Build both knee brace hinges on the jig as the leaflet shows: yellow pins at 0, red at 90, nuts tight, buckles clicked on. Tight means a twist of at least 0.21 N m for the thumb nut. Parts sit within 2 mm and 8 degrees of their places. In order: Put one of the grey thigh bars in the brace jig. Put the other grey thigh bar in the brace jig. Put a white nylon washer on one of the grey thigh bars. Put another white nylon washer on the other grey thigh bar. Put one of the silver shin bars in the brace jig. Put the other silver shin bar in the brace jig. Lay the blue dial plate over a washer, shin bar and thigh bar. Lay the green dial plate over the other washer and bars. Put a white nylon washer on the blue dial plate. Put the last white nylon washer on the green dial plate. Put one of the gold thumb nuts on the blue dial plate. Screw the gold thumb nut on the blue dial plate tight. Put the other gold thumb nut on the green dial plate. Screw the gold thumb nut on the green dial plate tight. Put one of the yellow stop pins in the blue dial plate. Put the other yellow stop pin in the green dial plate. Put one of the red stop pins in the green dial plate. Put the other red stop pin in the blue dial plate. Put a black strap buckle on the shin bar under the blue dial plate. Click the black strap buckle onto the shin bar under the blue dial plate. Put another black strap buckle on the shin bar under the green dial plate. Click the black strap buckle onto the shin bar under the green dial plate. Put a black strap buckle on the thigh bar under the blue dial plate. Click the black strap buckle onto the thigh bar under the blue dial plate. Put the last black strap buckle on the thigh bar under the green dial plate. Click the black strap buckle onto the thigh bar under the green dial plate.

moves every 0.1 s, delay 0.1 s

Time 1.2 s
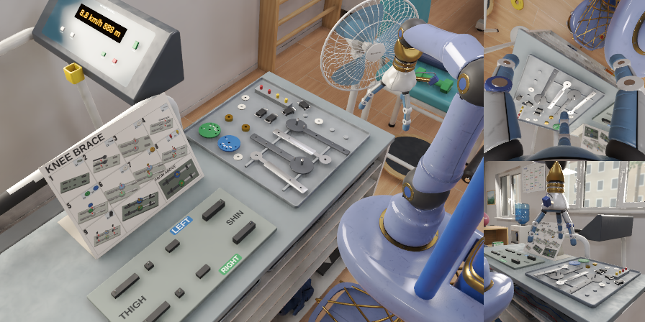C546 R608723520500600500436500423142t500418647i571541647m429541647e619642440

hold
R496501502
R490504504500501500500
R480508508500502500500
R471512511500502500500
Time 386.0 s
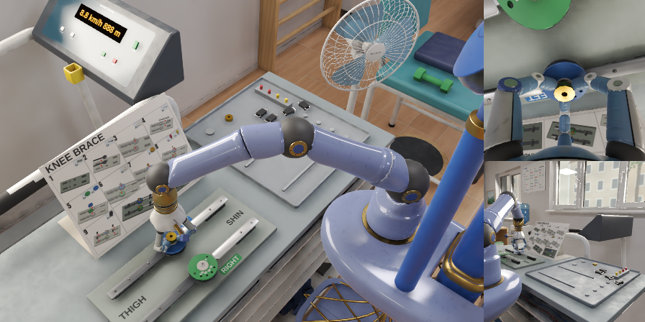C546 R453772437500600500400500499025t500479632i518510632m483511632e530686448

R500499500499539500500i494497497
R500499500499539500500t500503498i493497496m505496497
R501499500500539500500
R501499500500539500500
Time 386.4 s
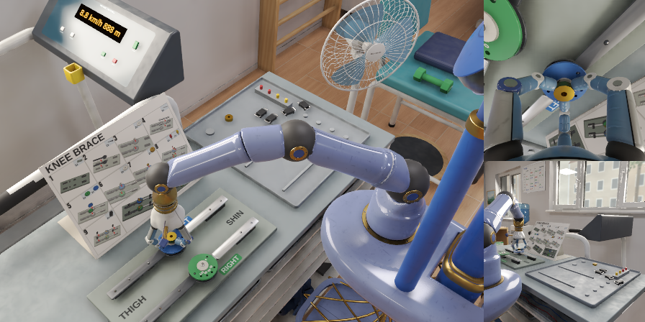C546 R453772436500600499416500555025t500479632i518510632m482510632e530686445

R501499500500539500500
R500499500500540500500
R500499500500540500500
R501499500500539500500
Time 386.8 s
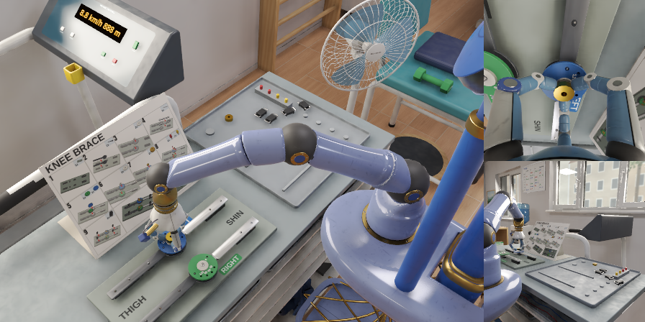C546 R454772436500600499462501593025t500479632i518510632m482510632e530686442

R501499500500539500500
R501499500500539500500
R501499500500539500500
R500499500500540500500
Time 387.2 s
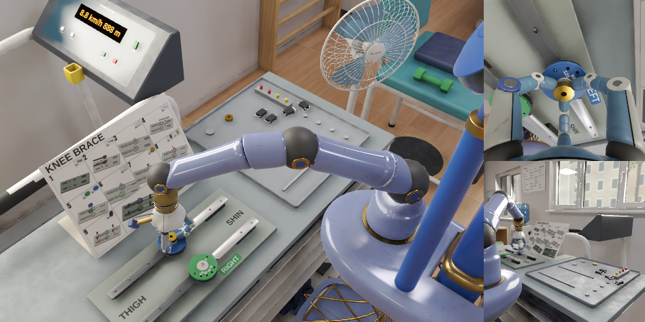C546 R454772435499600499520501598025t500479632i518510632m482510632e531686439

R500499500500540500500
R501499500500539500500
R501500500500539500500
R500499500500539500500
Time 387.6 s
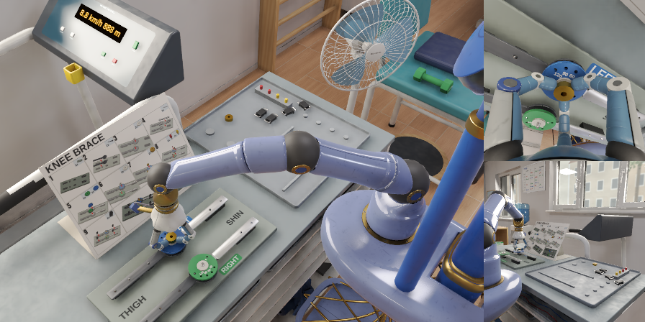C546 R453772435499600499572501569025t500479632i518510632m482510632e531686435

R500499500500539500500
R500499500500534500500
R501499499500518500500
hold
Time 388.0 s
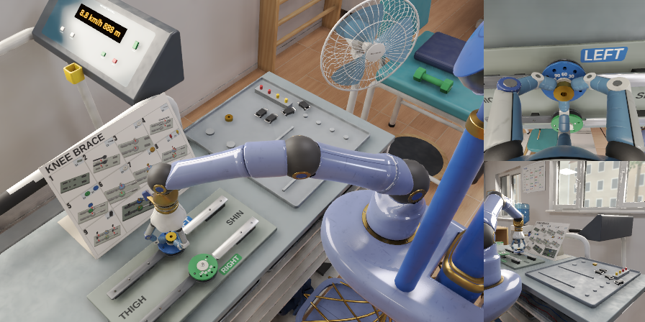C546 R453772434499600500597501524025t500479632i517510632m482510632e532687432

R500499500
hold
R501499500500500500500t500502499i497498498m503498498
Rt500501500i499500500m501500500
Rt500499500i501500500m499500500
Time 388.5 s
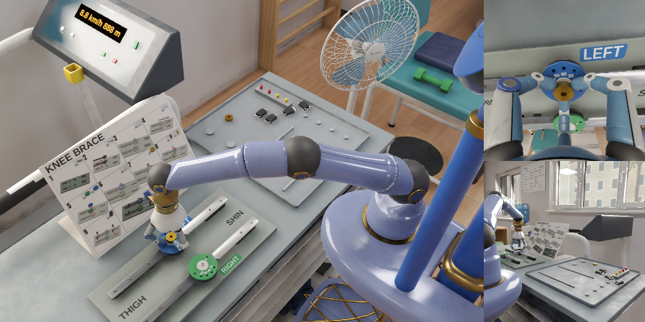C546 R453772434499600500597501523025t500478632i518510632m482510632e532687432

R500500500t500499500i501501500m499501500
R500500500t500498500i502501500m498501500
hold
Rt500498500i501501500
Rt500499500i501501500m499501500
Ri501501500m499501500
Ri501501500m499501500
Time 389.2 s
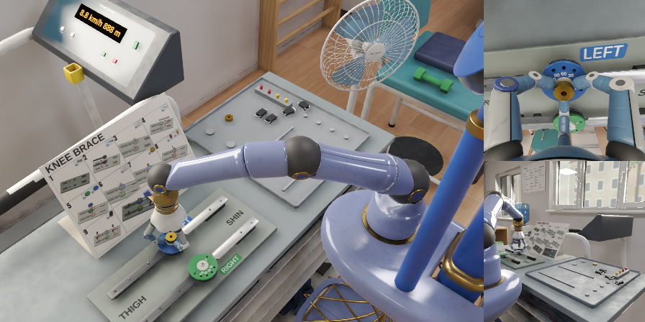C546 R453772434499600500597501523032t500475632i521511633m480512632e532687432

Rm499501500
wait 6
R500500500500495500500
R500500500500483500500
R500499501500474500500
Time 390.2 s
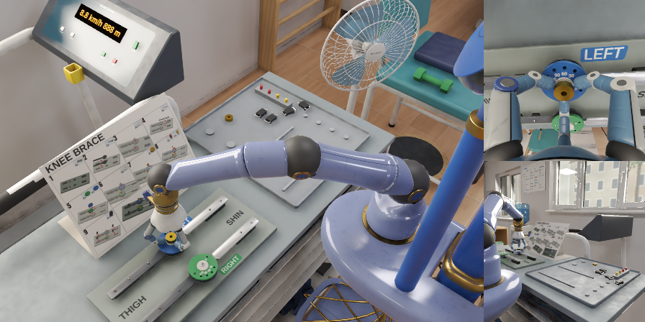C546 R453772434499600500596501529033t500475632i521512633m479512632e532687432

R500499501500470500500
R500500500500469500500
R500500500500470500500
R500500500500470500500
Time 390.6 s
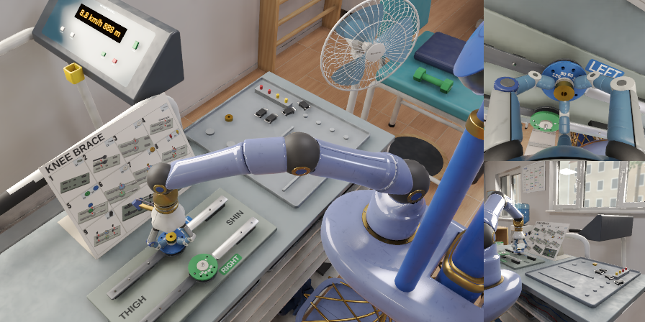C546 R453772435500600500573501568033t500475632i521512633m479512632e531687435

R500500500500470500500
R500500500500470500500
R500499500500469501500
R500499500500469501500
